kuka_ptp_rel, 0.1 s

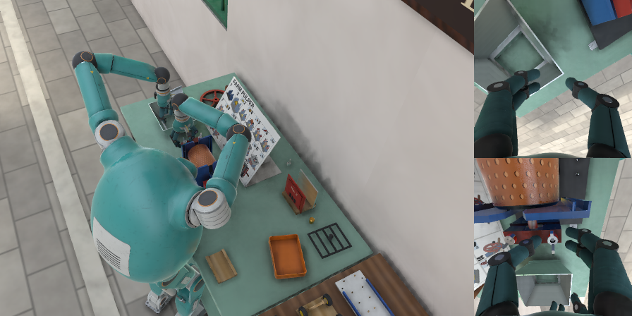R joints 107 4 -76 76 90 -87 -62, 355 188 150, 2 0 -100, -91 42 -2, 37, tips 0 -27 145, 12 27 147, -12 27 147. L joints 118 91 -115 117 -78 67 -111, 402 341 169, 0 0 -100, -90 -43 0, 39, tips 0 29 145, 12 -28 147, -12 -28 147. Torso joints 467. Base. Camera -528 -728 1581, 52 37 -77, 62 -79 4

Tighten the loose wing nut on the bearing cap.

R: PTP_REL {A1 0.00, A2 0.03, A3 0.02, A4 0.21, A5 -0.01, A6 -0.02, A7 0.18}
R: GRIP(41.6)
L: GRIP(39.7)
